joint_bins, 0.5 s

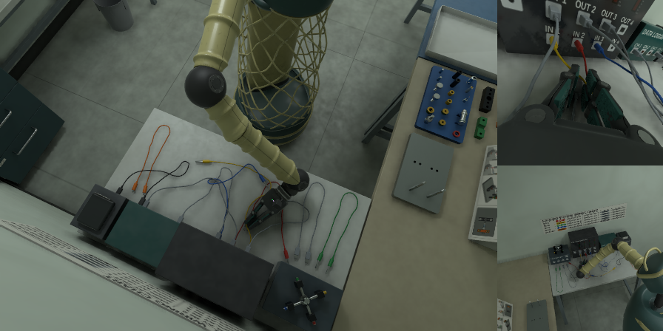R joints 81 37 52 81 31 94 139, 836 -489 30, 34 -88 -34, -93 -36 0, 15. Torso joints 830. Base. Camera 983 -580 1175, -30 13 -95, 34 94 2

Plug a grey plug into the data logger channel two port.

131 122 131 141 133 145 132 18 128 128 128 128
